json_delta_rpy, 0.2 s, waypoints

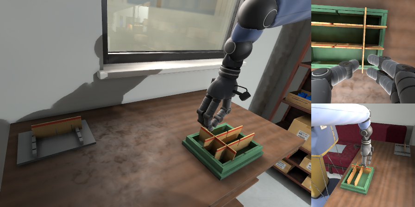R 560 -208 118, 1 4 -100, 5 100 4, 15, tips 0 -20 176, 15 18 178, -15 18 178. Camera 264 282 447, 70 -54 -46, -56 -82 11

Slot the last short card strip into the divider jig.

{"arm": {"position": {"x": 1.3, "y": 1.7, "z": 5.0}, "rotation": {"roll": 0.1, "pitch": 0.0, "yaw": 1.3}, "thumb": {"thumb_x": 0.0, "thumb_y": -0.5, "thumb_z": -0.1}, "middle": {"middle_x": 0.0, "middle_y": 0.5, "middle_z": -0.1}}}
